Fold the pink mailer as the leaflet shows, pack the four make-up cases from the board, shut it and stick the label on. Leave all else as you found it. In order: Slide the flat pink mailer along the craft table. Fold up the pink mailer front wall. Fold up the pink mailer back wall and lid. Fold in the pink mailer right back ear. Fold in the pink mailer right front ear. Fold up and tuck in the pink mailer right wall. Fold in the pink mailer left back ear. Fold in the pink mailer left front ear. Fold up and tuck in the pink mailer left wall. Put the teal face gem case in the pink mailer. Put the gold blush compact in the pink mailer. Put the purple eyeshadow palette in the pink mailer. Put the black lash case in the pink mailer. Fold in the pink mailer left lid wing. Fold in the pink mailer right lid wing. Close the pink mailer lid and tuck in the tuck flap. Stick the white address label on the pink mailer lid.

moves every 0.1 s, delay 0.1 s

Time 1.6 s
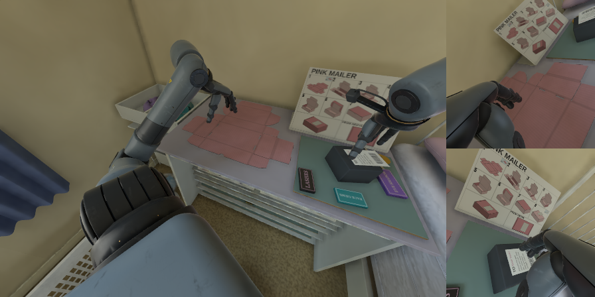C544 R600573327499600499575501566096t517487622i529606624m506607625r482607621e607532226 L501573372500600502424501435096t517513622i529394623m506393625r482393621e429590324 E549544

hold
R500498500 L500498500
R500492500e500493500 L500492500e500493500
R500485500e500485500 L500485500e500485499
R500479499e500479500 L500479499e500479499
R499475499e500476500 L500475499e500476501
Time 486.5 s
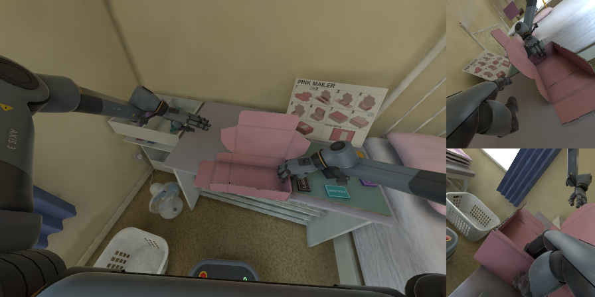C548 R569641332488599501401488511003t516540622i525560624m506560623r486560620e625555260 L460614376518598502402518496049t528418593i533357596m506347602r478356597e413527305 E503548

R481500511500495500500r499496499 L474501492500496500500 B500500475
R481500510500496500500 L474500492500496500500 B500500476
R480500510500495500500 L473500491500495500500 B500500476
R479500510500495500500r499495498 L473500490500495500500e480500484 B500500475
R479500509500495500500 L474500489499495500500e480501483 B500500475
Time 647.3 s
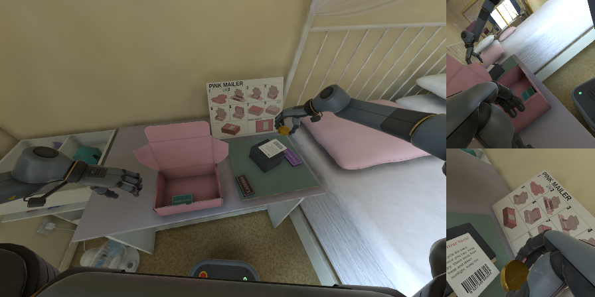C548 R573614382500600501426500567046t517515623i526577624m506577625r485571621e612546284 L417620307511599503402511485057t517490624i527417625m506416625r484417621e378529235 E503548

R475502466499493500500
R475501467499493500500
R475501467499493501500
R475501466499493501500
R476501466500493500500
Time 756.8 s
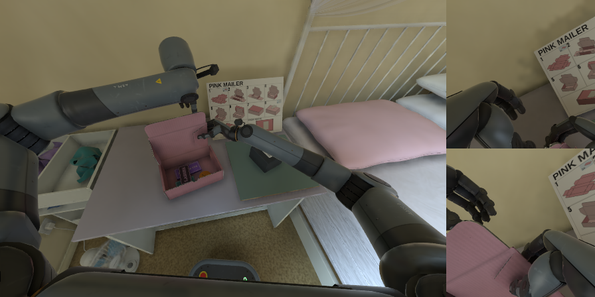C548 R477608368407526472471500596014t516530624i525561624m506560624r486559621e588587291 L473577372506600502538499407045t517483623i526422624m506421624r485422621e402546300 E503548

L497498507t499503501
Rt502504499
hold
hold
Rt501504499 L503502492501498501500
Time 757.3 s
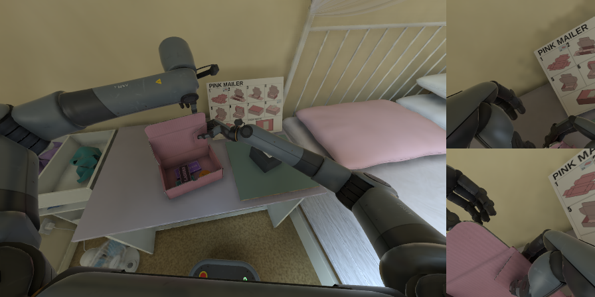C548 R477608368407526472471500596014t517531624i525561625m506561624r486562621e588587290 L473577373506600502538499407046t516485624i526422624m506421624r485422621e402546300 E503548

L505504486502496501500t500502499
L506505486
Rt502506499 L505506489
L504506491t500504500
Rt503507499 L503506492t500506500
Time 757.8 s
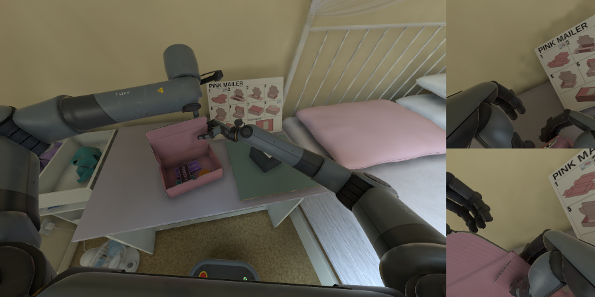C548 R477608367407526472471500596015t516529624i525561625m506561624r486562621e588587291 L475579368505600504541501409044t517482623i526422624m506421624r485422621e402547301 E503548

Rt503508498 L503507492
Rt503509498 L504508492
Rt504510498r500499499 L503510493t500506501
Rt505511498r500498499 L503511494t500506501
Rt505512497 L503511495
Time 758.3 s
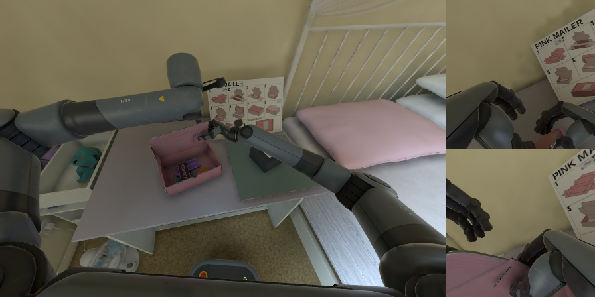C548 R477608367407526472471499596017t514528624i525561625m506561624r486564622e588587290 L477582364505600504541501409045t517484623i526422624m506421624r485422621e401548300 E503548

Rt506513497r500496499 L503511495
Rt508514497r500495498 Lt499507500
Rt509516496
Rt510517496r501494498 L500504499t499508500
Rt510518496r501493498 Lt499508501
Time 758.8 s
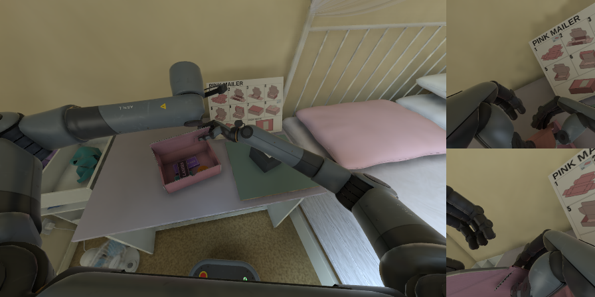C548 R477608367408526472471499596018t513527624i525561625m506561624r486565621e588588290 L478585362505600504541501409045t517483623i526422624m506421624r485422621e401550300 E503548

Rt511519495r501492498
Rt511520495 Lt499509501
Rt512520494r501491498 L501504497500500501500
Rt512521494 L502505495
Rt513523494r501490497 L503506494t498509500
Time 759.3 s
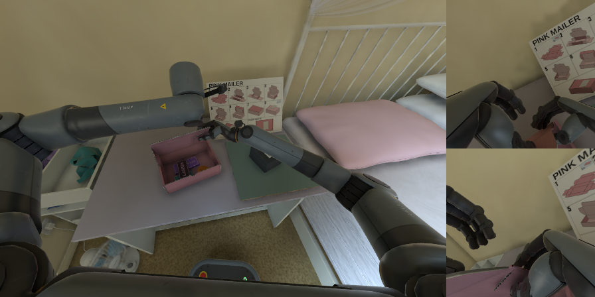C548 R477609367408526472471499596018t513527624i525561625m506561624r486565622e588588290 L478585362505600504541501409046t517484624i526422624m506421624r485422621e401550300 E503548

Rt513524493 L503506495
Rr501489496 L502507495
Rt513525492 L502507495t499511500
Rt513526491r501488496 L502507495
Rt513527491 L503507496t499512500
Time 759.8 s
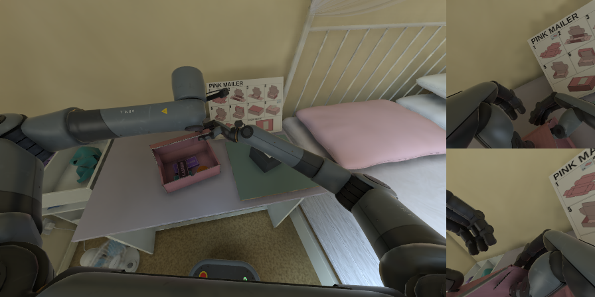C548 R477608367408526472471498596018t515527624i525561625m506561624r486564621e588588290 L479586360505600504541501409044t516483624i526422624m506421624r485422621e401551300 E503548

Rt513528491r501488496 L503507496
Rt513528490 L502507496t500512500e500499500
Rr501488496 L501507496
Rt508522491r501488496 L501505498t501505500
L501505498t501489500i500505500m500504500r500504500
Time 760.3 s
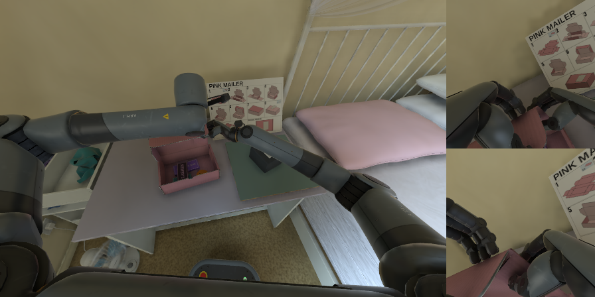C548 R477609367408526473471498596009t522536623i525561625m506561624r486562621e588588290 L480589358505600504541501409055t516492624i526422624m506420624r485422621e401551300 E503548

Rt505519492 Lt502469496i499513498m500509499r500505500
Rt505518492 Lt504457490i498520496m500513497
R500500500500500500500t504518493 L500500500500500499500t500504500i501494501m500501500r500499501
Rt503519493 Lt499519503i501491501
Rt503519493 Lt498527504i501489501m500497500
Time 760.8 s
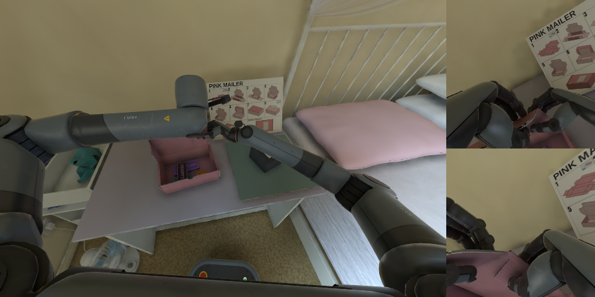C548 R477609367408526472471498596010t522534623i525561625m506561625r486561621e588588290 L479589358504600505541503409021t518464620i526430624m506424624r485424621e401551300 E503548

Rt502517494 Lt499509501r500499500
R500500501t501516494 Lt500501500i500499500r500501500
Rt500515494 L500501500t500497500i500502500m500502500
Rt500514495r501490496 L499498498499502500500m500503500
Rt499514495 L498492495499506500500t500499500i500502500m500504500r500503500
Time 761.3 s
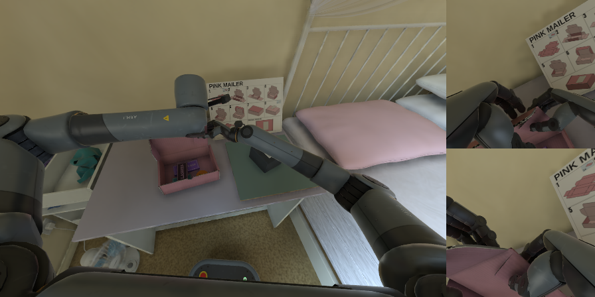C548 R477609367408526472471497596009t521536623i525561625m506561625r486561621e588588290 L480589358504600505541503409050t517486624i527420625m506419625r484419621e401551300 E503548

Rt499513495 L498488492500509500500
Rt498512496 L500487491500510500500m500505499r500503499
Rt498511496r501491497 L502489492500508500500r500501500
Rt497510496 L503493492
Rt497509497 L503497492500501499500r500499500
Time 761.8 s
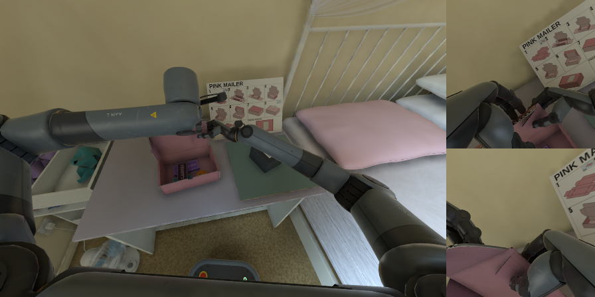C548 R477608368408526472471498596008t519536623i525561625m506561625r486561621e588588290 L479584355504600504527503404047t517485624i526422625m506422624r485422621e398548297 E503548

L503502493
Rt498508498 L502505494
Rt498508498r501492497 L502506494
Rt498507498 L502507494
L501508495
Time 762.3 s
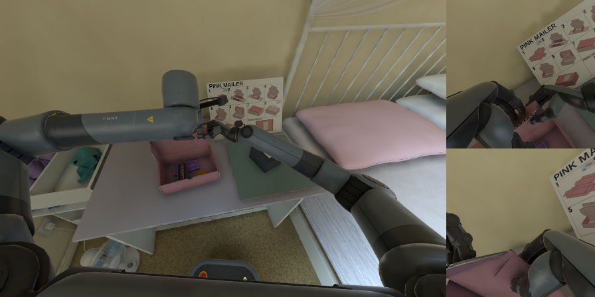C548 R477609367408526472471498596010t517534623i525561625m506561625r486560621e588588290 L481584351505600504526503404047t517485624i526422625m506422624r485421621e397549296 E503548

Rr501493498 L501508496
Rt499508498r501494498 L501509496m500501500
Rt500508498 L501508497
Rr500495498 Lm500501501
Rt500508497 L500503500
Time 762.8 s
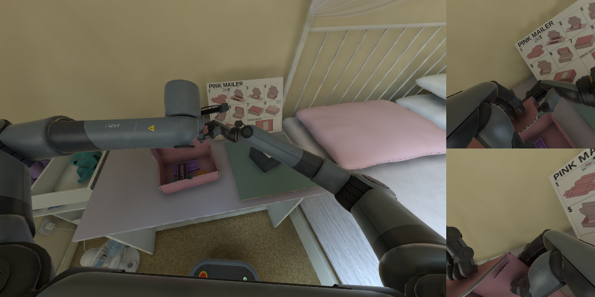C548 R477609367408526472471498596012t516532624i525561625m506561625r486559621e588588290 L481587349505600505526503404046t517485624i526422625m506422624r485421621e397550296 E503548

Rr500496498 Lm500500501
hold
Rr500497498
Rt501509498
Rr500498499 L500505499
L501508496m500499501
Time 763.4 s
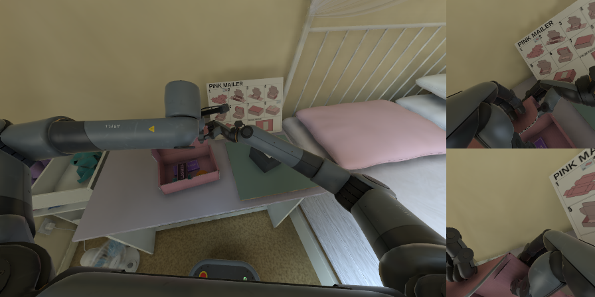C548 R477609367408526472471498596012t516532623i525561625m506561625r486560620e588588290 L481587348505600505526503404046t517485624i526422625m506422624r485421621e397550297 E503548

L502510494
Rr500497499 L501510496
Rt502509498 L500510499
Rt503509498 L500510500
L499510500
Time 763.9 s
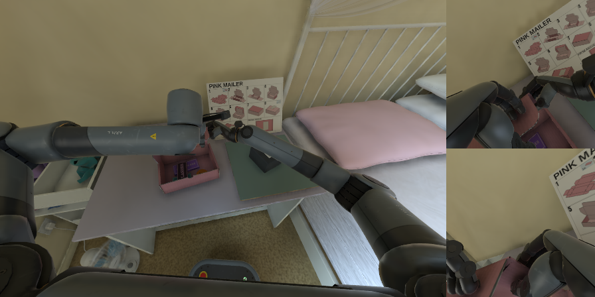C548 R477609367408526472471498596013t515532624i525561625m506561625r486562621e588588290 L482591347505600505526503404047t517485624i526422625m506421625r485421621e397552297 E503548

Rt504509498 L499510501499500500500
Rr500495499 L499510501
Rr501494499 L499509501
Rt505510498 L499507501
hold
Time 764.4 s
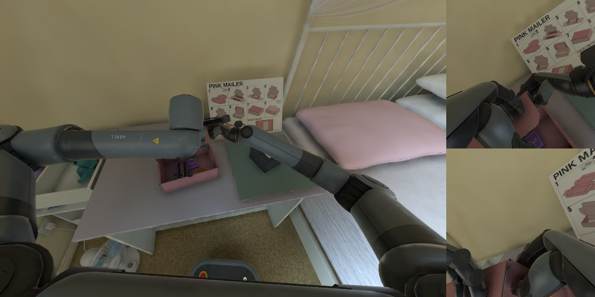C548 R477609367408526472471498596013t515531624i525561625m506561625r486563622e588588290 L482594347504600505526503403047t517485624i526422625m506422624r485421621e397554296 E503548

Rt506510498r501494498 L499504500
hold
Rt506510498r501493497 Lm500498501
hold
hold
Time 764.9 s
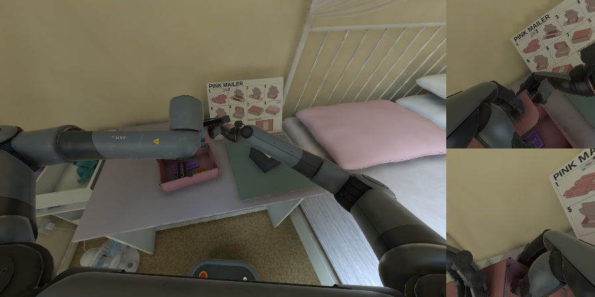C548 R477609368408526472471498596013t516532624i525561625m506561625r486563621e588588290 L482594347504600505526503403046t517485624i526422625m506422625r485421621e397554296 E503548

Rt506509497r501492497
hold
Lm500497501
Rt506508498
Rr501492497 L500502500t500501500i500498500m500496500r500498500
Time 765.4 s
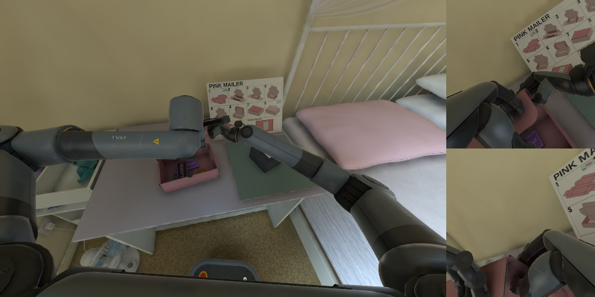C548 R477609368408526472471498596012t517533623i525561625m506561625r486563621e588588290 L482595347504600504526503403047t517485624i526422625m506422625r485421621e397554296 E503548

Rt505507498 L500496499t500507500i501493500m500489500r499493500e500495500
Rr501491497 L500488497498500499500t500511500i501489500m500484500r499490500e501491501
L498483499496500499500i501490500m500485500r499492500e499489500
Rt502505499 L494483504494499499500i500495500m500488500
L488486510491499498500i500499500
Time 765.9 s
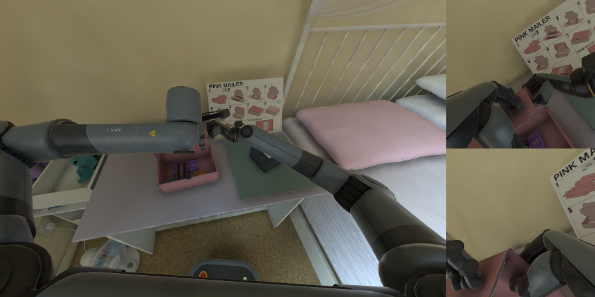C548 R477609368408526472471498596010t520535623i525561625m506561625r486560620e588588290 L482589346505600501526499403069t517495624i527411625m506408624r484412621e396551296 E503548

Rt500504499r500495498 L484491512488499498500
Rt499503499 L483496513487499498500m500499500
Rr500496499 L484499514487499497500m500501501
Rt499503499 L485503515488499497500m500503501
Rt499503499r500497499 L485506515488499498500m500503501
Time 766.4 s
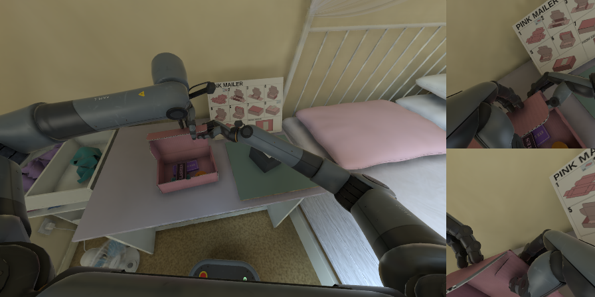C548 R477609368408526472471498596011t519534623i525561625m506561625r486559620e588588290 L474585352509597480527478406072t517496624i527410625m506405624r484411621e395547295 E503548

Rt498503499r500498499 L485509515488499498500m500503501
L486511515488499498500m500501501
Rr500498499 L486515516486499498500
Rt499502500r500498500 L487519517485498498500m500489502
Rr500498499 L490519512489498499500t500496500m500484503
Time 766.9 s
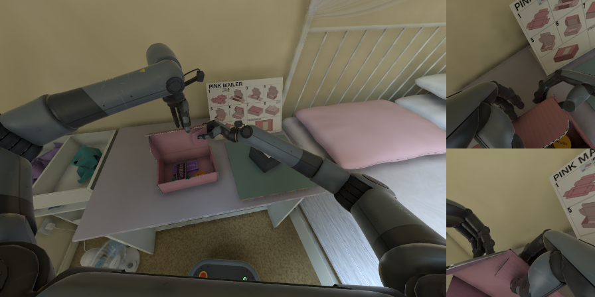C548 R477608368407526473471498596011t517534623i525561625m506561625r486561621e587588291 L468588361514590459527457414067t517501623i527410625m506424621r484411621e397548298 E503548

Rt499501500 L492517505494499500500t500492501m500480504
R497502501 Lt500489501m500476505
Rr501494498 L493516500t500487501m500473505
Rt500501500i500500499m500498499 Lt500485501m500470505
Rt500501500 L493512498t500484501m500467504
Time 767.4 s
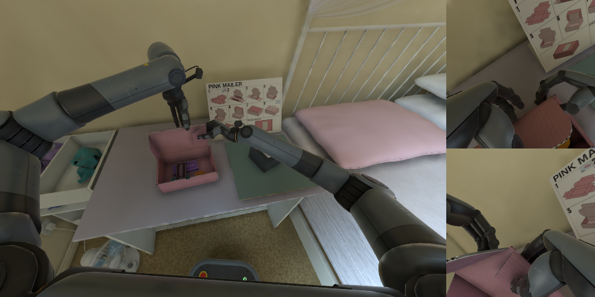C548 R477608368407526473471498596012t516534623i525562625m506563625r486563621e587588291 L467588363514588454527452416069t517504623i527410625m506426620r484411621e400549301 E503548

Rt501500500m500497499r501493498 L494508494t500483501m500464504
L495505493t500483500m500472502
R500501500 L499492495t500488500m500497500
L500490498499500500500t501481499i499510500m500510500r500504501
Rt499501499m500501500r500498499 L498491504498501500500t501471497i498520499m500516501r501507501
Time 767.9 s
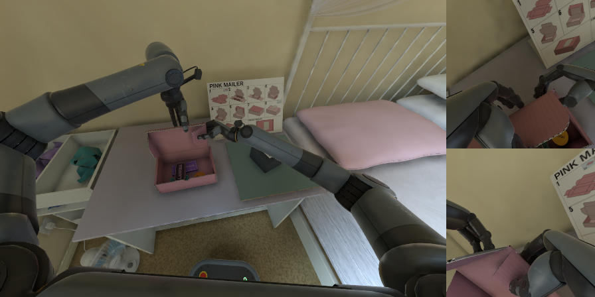C548 R477608367408526472471498596013t517532624i525562624m506560624r486560620e588588290 L466587359514587452527450418074t517492623i528410625m506394625r483408621e399548298 E503548

R501501501 L495496510t501468494i498523498m500515500r501508500
R501501501r500498499 L494500513498501499500t501479497i499513500m500506501r500503500
Rt500502500 L494505512498502500500t501486497i499515498m500510499r500503500
L495508511498502500500t500499501i499508499m500509499r500502500
Rt500503500m500498500 L495510511498501500500t499504501m500508499r500501500
